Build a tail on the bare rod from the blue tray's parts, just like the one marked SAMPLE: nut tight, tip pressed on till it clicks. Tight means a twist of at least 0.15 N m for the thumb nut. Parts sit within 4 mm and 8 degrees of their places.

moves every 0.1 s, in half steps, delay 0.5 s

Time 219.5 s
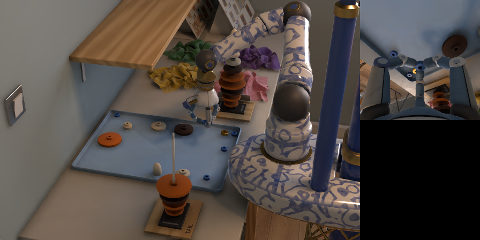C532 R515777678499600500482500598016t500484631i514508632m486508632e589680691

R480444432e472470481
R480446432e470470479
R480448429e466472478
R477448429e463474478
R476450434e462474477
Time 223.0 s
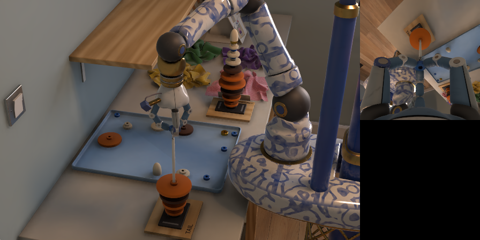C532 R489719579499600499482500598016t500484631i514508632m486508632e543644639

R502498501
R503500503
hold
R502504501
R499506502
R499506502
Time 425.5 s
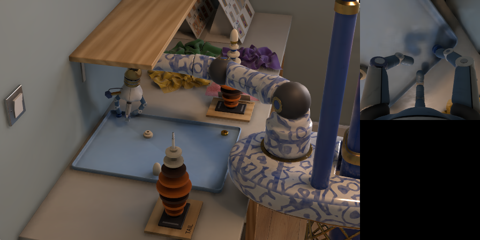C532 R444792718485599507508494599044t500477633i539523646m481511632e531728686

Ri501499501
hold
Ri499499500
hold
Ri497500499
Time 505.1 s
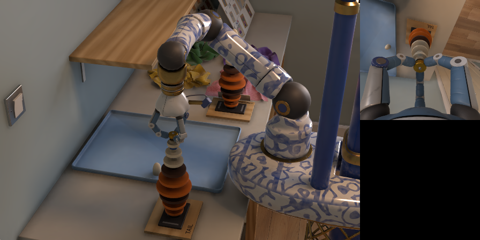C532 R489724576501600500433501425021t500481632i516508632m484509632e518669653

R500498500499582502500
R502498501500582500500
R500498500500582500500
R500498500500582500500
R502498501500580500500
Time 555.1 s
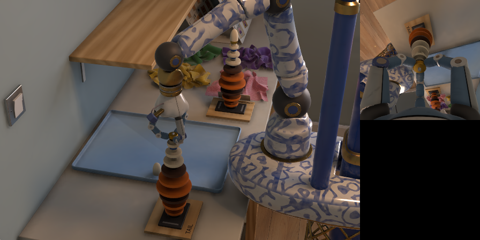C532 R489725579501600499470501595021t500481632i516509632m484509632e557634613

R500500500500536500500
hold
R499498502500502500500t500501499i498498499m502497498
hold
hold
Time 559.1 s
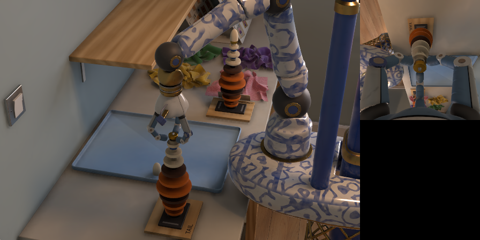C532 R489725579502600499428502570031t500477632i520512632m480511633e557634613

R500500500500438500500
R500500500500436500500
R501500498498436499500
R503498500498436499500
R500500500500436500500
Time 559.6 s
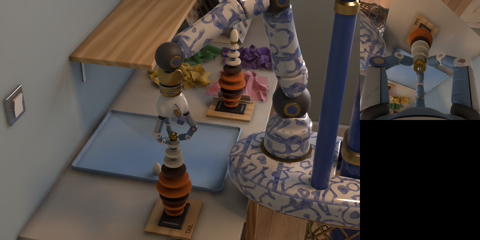C532 R488725578502600499402502518031t500477632i520512632m480511633e557634614

R500500500499436502500
R500500500497438500500
R502498501498438499500
R500500500500436500500
R500500500500448500500
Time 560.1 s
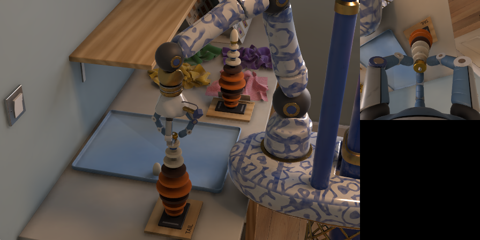C532 R489725576503600500408503461031t500477632i520512632m480511633e556634614

R499500502500472500500
hold
hold
hold
hold
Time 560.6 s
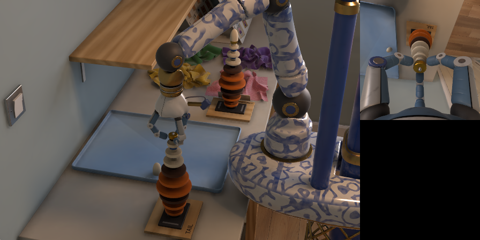C532 R490725576503600500443502418031t500477632i520512632m480511633e557634615

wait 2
Rt500505500i496498500m505498500
hold
Ri496498500m505498500
Rt500503500i496497500m504497500
Rt500499500i499499499m501499499
Rt500501499i496498498m504497497
Rt500502498i495497496m506497496
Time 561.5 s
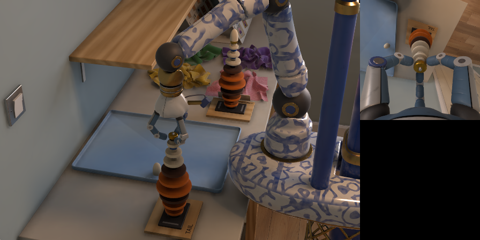C532 R490725576503600501449502414027t500479632i519511632m482511633e556634615

hold
Rt500503499i494497497m506496497
Rt500503499
hold
hold
hold
hold
hold
R500498500
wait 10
R500500500500516500500
R502500501500546500500
R502498501500570500500
R502498501502582501500
R500500500503584500500
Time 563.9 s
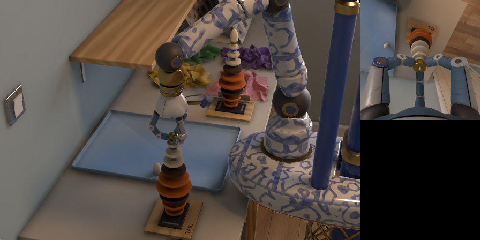C532 R489725576503600501449502414021t500481632i516509632m485509633e556634615

R500500500501582498500
R500498500500582500500
R500498500502582501500
R502500501502582501500
R500500500502582501500
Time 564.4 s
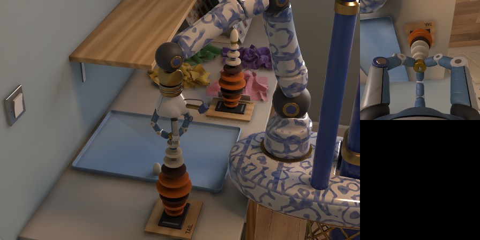C532 R489725576502600500413502450021t500481632i516509632m485509633e556634614

R500498500502582501500
R500500500500582500500
R500500500500582500500
R500498500500582500500
R500500500503582500500
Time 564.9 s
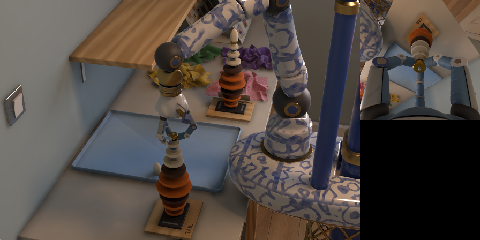C532 R488725578502600499401502515020t500481632i516509632m485509633e557634613

R500500500503582500500
R500500500502582501500
R500498500502582501500
R500498500500582500500
R500500500500582500500
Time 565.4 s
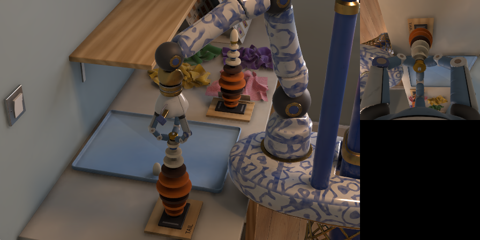C532 R489725579502600499437502578020t500481632i516509632m485509633e557634613

R500500500503582500500
R500498500503568500500
R500498500500536500500
hold
R500500500500502500500
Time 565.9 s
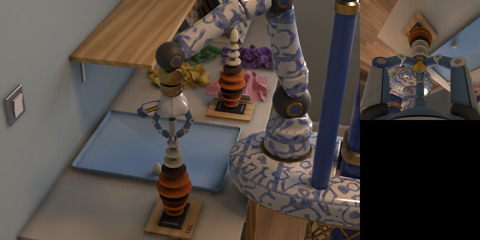C532 R490725580501600499507501600020t500481632i515509632m485509633e558634612

hold
hold
Rt500502499i497499499m503498498
Rt500501500i499500500m501500500
Rt500499500i501500500m499500500
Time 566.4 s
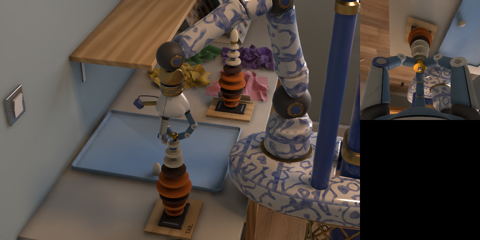C532 R491725580500600500551500586020t500481632i515509632m485509633e559634612

Rt500498500i501501500m499501500
Rt500497500i502501500m498501500
Rt500497500i502501500m498501500
Rt500497500i503502500m497502500
Rm496502500
Rm497501499
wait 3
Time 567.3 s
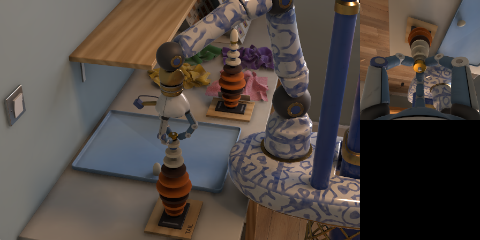C532 R491725580500600500551500586026t500478633i518510633m483510634e559634612

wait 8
R500500500500488500500
R500500500500464500500
R500500500500444500500
R500500500498438499500
R500500500497436500500
R497500500497436500500
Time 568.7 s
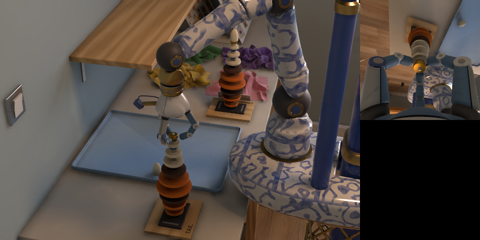C532 R491725580500600500551500586032t500476632i520512633m479512633e559634612

R499498502500436500500
R500498500500436500500
R501500498500436500500
R500500500498436499500
R499500502498438499500
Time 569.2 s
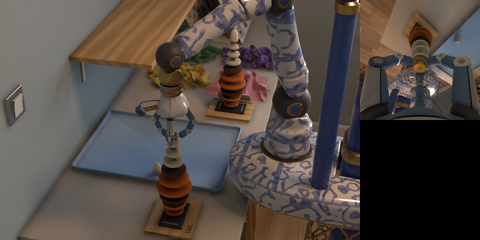C532 R490726580501600499502501600032t500476632i520512633m479512633e558634612

R500500500497438500500
R500500500499436502500
R500500500500436500500
R500500500498436499500
R500500500498436499500
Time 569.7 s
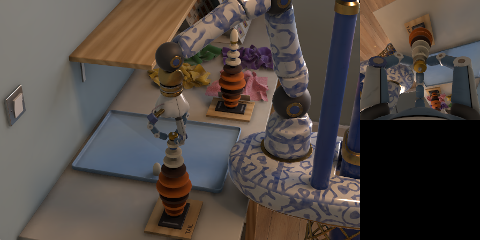C532 R489725579502600499446502584032t500476633i520512633m479512633e557634612

R500500500500436500500
R500500500500438500500
R500500500498438499500
R500498503498436499500
R500498500500436500500
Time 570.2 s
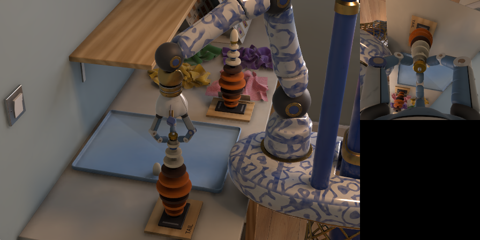C532 R488726578502600499411502546032t500476633i520512633m479512633e557634613

R500500500499436502500
R500500500499436502500
R502500501498436499500
R500500500498436499500
R500500500500438500500
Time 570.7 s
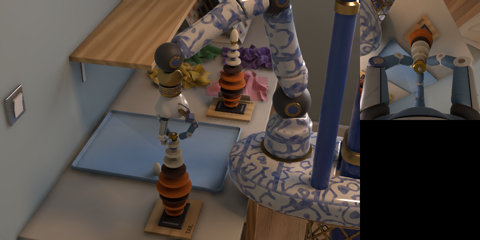C532 R488726577503600500401503490032t500476633i520512633m479512633e557634613

R500498500500438500500
R500498500500448500500
R499500502500472500500
hold
hold
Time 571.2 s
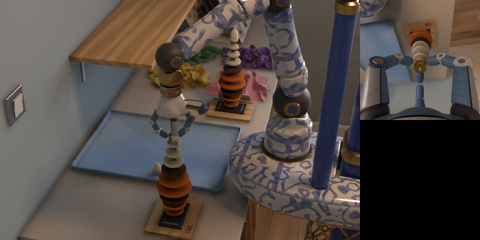C532 R489726576503600500423502437032t500476633i520512633m479512633e557634614

hold
R501500498
hold
hold
hold
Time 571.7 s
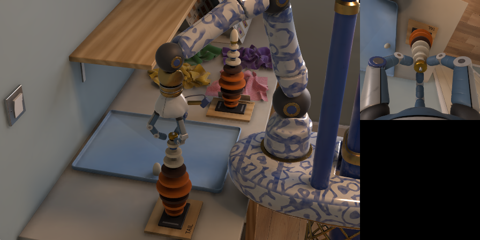C532 R490726576503600501449502414032t500476633i520512633m479512633e557634614

Rt500506500i495497500m504498500
hold
Rm504498500
Rt500504500m505498500
Rt500498500i500500499m502499500
Rt500500499i496498498m503498498
Rt500501498i495497497m503498497
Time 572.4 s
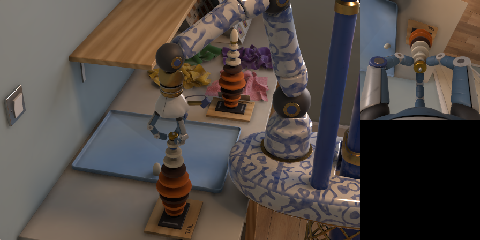C532 R490726576503600501449502414025t500480633i517510633m481511633e557634614

Ri496497498
Ri496497497
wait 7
Rm503498498
Ri496497497
hold
hold
hold
Rt500502499m504498498
Ri495497497
R500498500
hold
hold
R500498500500514500500
R500498500500546500500
R499498502500572500500
R500498500500582500500i495498498m503498498
R500498500502582501500
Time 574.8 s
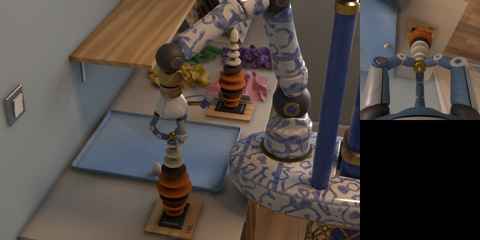C532 R490726576503600501449502414021t500481632i516509632m484509632e556634614

R500498500502582501500i494498497m504497498
R499498502500582500500t500503498m504497497
R500498500500582500500
R502500501503582500500
R502498501503582500500
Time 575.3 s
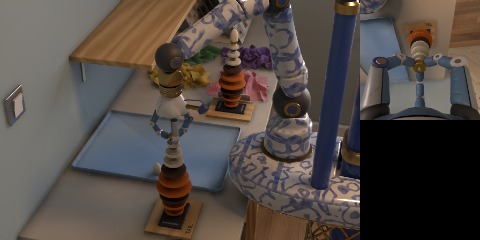C532 R489726576503600500417503444021t500481632i516509633m484509632e556634614

R499498502500582500500
R499498502500582500500
R502498501502582501500
R502498501502582501500
R502498501502582501500
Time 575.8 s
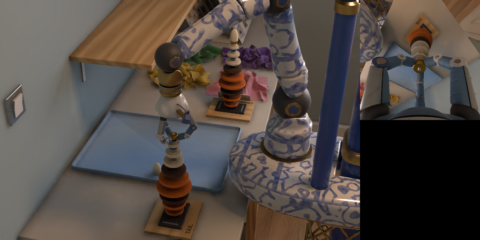C532 R488726577503600500401503515021t500481632i515509633m484509632e557634613

R500498500501582498500
R500498500501582498500
R500498500502582501500
R502498501502582501500
R502498501502584501500
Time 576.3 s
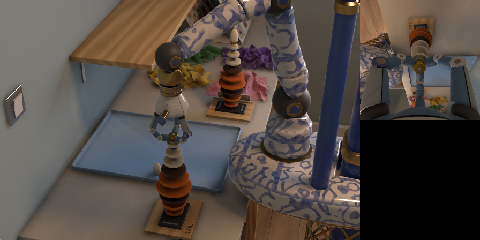C532 R489726579501600499438502578021t500481632i515509633m484509632e558634612

R500498500502582501500
R500498500500566500500
R500498500500536500500
Rt500502499i496497497m503498498
Ri497498498
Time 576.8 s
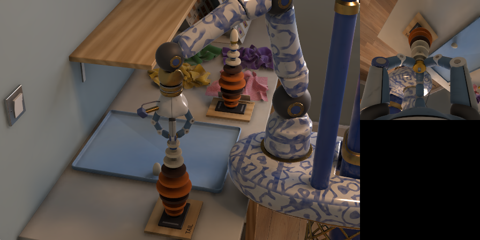C532 R490726580501600499507501600021t500481632i515509632m484509632e558634612

Rm502498498
R500500500500500500500t500501500i498499499m501499499
Rt500501500i499500500m501500500
Rt500499500i501500500m500501500
Rt500498500i501501500m499501500
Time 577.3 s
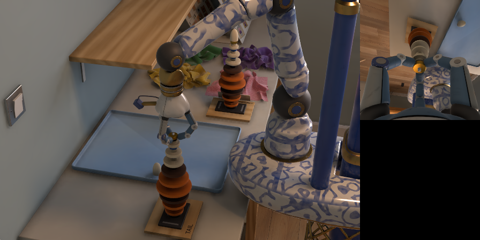C532 R491726580500600500551500586021t500481632i515509632m484509632e559634611

Rt500497500i502501500m498501500
Rt500497500i503501500m497501500
Ri503501500
Ri503502500m498501500
hold
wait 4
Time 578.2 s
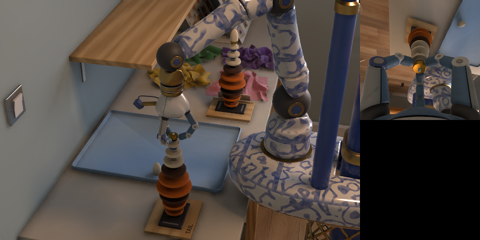C532 R491726580500600500551500586029t500477632i519511633m480511633e559634611

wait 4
R500500500500488500500
R500500500500464500500
R500498500500444500500
R500498500498438499500
R500500500498436499500
R500500500497436500500
R500500500499436502500
R500500500500436500500
